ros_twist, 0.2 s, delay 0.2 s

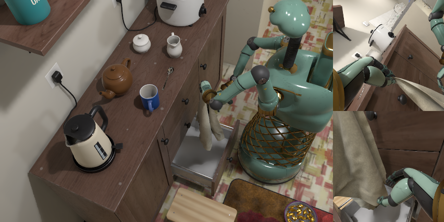R 356 80 471, -19 74 -65, 97 25 0, 40, tips 13 13 105, 18 66 105, 3 66 105. L 372 190 782, 34 -26 -90, -58 70 -42, 0, tips 12 -34 105, 19 -42 105, 4 -38 105. Camera 16 1059 2068, 30 -46 -84, -90 -42 -10

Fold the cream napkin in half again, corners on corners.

right_twist: {linear: {x: 0.000, y: 0.000, z: 0.000}, angular: {x: 0.00, y: 0.00, z: 0.00}}
right_gripper: {position: 0.040}
right_thumb: {thumb_x: 0.000, thumb_y: 0.000, thumb_z: 0.000}
right_index: {index_x: 0.000, index_y: 0.000, index_z: 0.000}
right_middle: {middle_x: 0.000, middle_y: 0.000, middle_z: 0.000}
left_twist: {linear: {x: 0.000, y: 0.000, z: 0.000}, angular: {x: 0.00, y: 0.00, z: 0.00}}
left_gripper: {position: 0.000}
left_thumb: {thumb_x: 0.000, thumb_y: 0.000, thumb_z: 0.000}
left_index: {index_x: 0.000, index_y: 0.000, index_z: 0.000}
left_middle: {middle_x: 0.000, middle_y: 0.000, middle_z: 0.000}
